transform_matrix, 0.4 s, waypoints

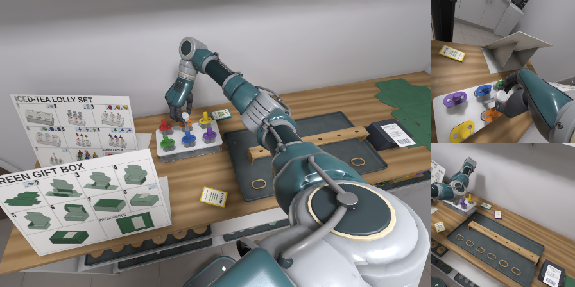R 589 -229 1070, 0 0 -100, -36 93 0, 24, tips 15 26 124, 24 65 125, 6 66 125, -10 40 63, -21 39 56. Base. Head -34 54. Camera 115 -45 1589, 48 -33 -82, -57 -82 0
matrix: -0.935 -0.355 -0.003 0.589 -0.355 0.935 -0.002 -0.229 0.003 -0.001 -1.000 1.070; gripper: 0.024; thumb: 0.015 0.026 0.124; index: 0.024 0.065 0.125; middle: 0.006 0.066 0.125; ring: -0.010 0.040 0.063; little: -0.021 0.039 0.056
base: 0.000 0.000 0.000
head: -0.601 0.950

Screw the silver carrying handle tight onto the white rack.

matrix: -0.995 0.100 -0.006 0.588 0.100 0.995 0.000 -0.229 0.006 0.000 -1.000 1.070; gripper: 0.010; thumb: 0.016 0.035 0.122; index: 0.023 0.060 0.124; middle: 0.006 0.061 0.124; ring: -0.010 0.040 0.059; little: -0.021 0.040 0.053
